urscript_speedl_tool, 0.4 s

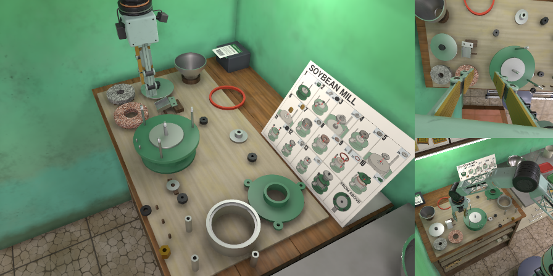R -189 624 850, 1 100 -2, 36 -2 -93, 64. Base. Camera 835, 0 72 70, 100 0 0

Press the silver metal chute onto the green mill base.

speedl(in_tool([0.089, -0.142, 0.192, 0.01, 0.01, 0.05]), a=5)
rq_move(163)
set_base([0.000, 0.000, 0.000])
